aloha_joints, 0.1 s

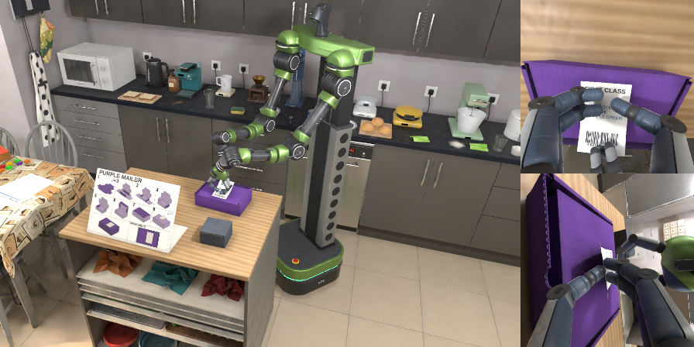R joints -17 21 79 24 -89 -40, 628 90 116, 36 83 -43, 36 30 88, 0, tips 0 -11 144, 12 3 146, -12 4 146. L joints -2 31 72 30 -76 130, 693 146 96, 0 0 -100, 62 -78 0, 8, tips 0 13 129, 12 -13 130, -12 -12 130. Torso joints 728. Base. Camera 1416 1689 1249, -45 -73 -52, -86 51 4
[-0.035, 0.534, 1.249, 0.530, -1.319, 2.269, 0.06, 0.000, 0.013, 0.129, 0.012, -0.013, 0.130, -0.012, -0.012, 0.130, -0.290, 0.360, 1.387, 0.426, -1.560, -0.702, 0.00, 0.000, -0.011, 0.144, 0.012, 0.003, 0.146, -0.012, 0.004, 0.146, 0.728, 0.000, 0.000, 0.000]

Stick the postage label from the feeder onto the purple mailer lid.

[-0.039, 0.502, 1.261, 0.531, -1.299, 2.263, 0.06, 0.000, 0.013, 0.130, 0.012, -0.012, 0.130, -0.012, -0.012, 0.130, -0.290, 0.360, 1.388, 0.426, -1.560, -0.702, 0.00, 0.000, -0.005, 0.142, 0.012, -0.002, 0.144, -0.012, -0.001, 0.144, 0.728, 0.000, 0.000, 0.000]
